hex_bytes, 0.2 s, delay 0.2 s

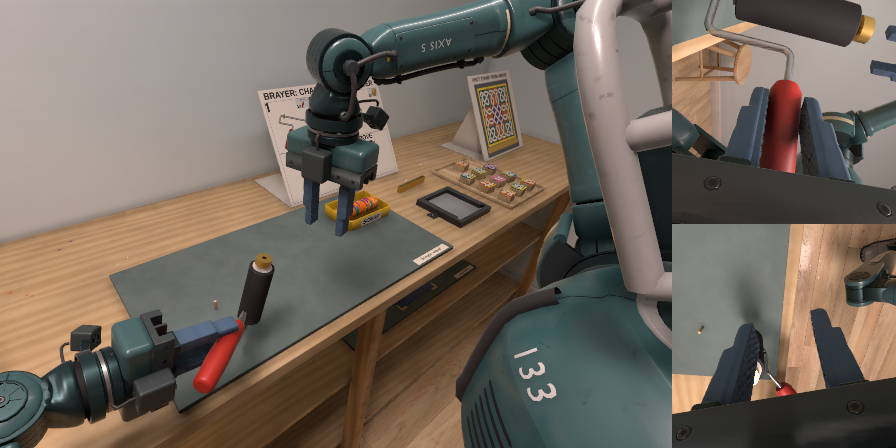R 6 280 442, -1 100 -1, 86 0 -52, 40. L -114 380 315, 74 20 64, 20 -98 7, 24. Base. Camera 1301, 4 54 84, 100 -7 0

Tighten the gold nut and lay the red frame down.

AAE91F8267FE800724A3B8BB88D99B9FE90B8CEEBA800800800
